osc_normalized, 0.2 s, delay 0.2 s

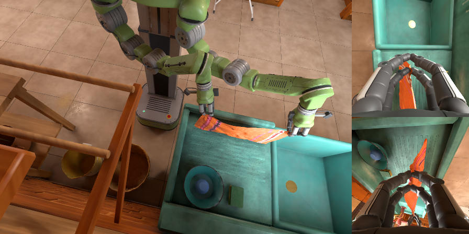R 431 364 258, 26 35 -90, -96 5 -26, 0, tips 18 -2 147, 18 8 148, -18 5 147, -18 -5 147. L 434 762 256, 22 34 -91, 97 -4 22, 0, tips 18 5 147, 18 -6 148, -18 -8 149, -18 6 148. Camera 790 251 938, -40 -4 -91, -21 98 6

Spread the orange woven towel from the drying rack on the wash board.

[-0.200, 0.002, 0.087, -0.017, 0.045, 0.011, 1.00, 0.000, 0.000, 0.000, 0.000, 0.000, 0.000, 0.000, 0.000, 0.000, 0.000, 0.000, 0.000, -0.199, -0.002, 0.091, -0.035, 0.041, 0.002, 1.00, 0.000, 0.000, 0.000, 0.000, 0.000, 0.000, 0.000, 0.000, 0.000, 0.000, 0.000, 0.000]
